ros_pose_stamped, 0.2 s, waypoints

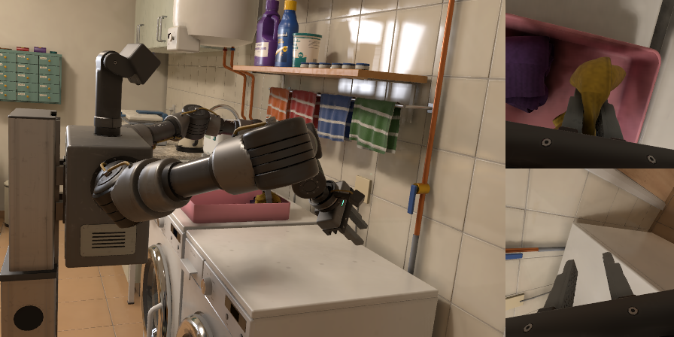R 583 -323 1049, 76 8 -64, -50 -56 -66, 34. L 692 461 907, 25 -5 -97, 1 -100 6, 14. Base. Camera -50 -1242 1375, 36 92 -18, 93 -35 8
right_pose: {position: {x: 0.5825, y: -0.3234, z: 1.0487}, orientation: {x: -0.808, y: 0.410, z: -0.355, w: 0.229}}
right_gripper: {position: 0.0338}
left_pose: {position: {x: 0.6921, y: 0.4612, z: 0.9065}, orientation: {x: 0.992, y: 0.009, z: 0.124, w: 0.028}}
left_gripper: {position: 0.0142}
base: {forward: 0.0000, left: 0.0000, turn_left: 0.000}

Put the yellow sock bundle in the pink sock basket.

right_pose: {position: {x: 0.5825, y: -0.3233, z: 1.0486}, orientation: {x: -0.811, y: 0.408, z: -0.353, w: 0.227}}
left_pose: {position: {x: 0.7014, y: 0.4623, z: 0.8731}, orientation: {x: 0.992, y: 0.009, z: 0.125, w: 0.028}}
left_gripper: {position: 0.0116}
base: {forward: 0.0002, left: 0.0000, turn_left: -0.001}
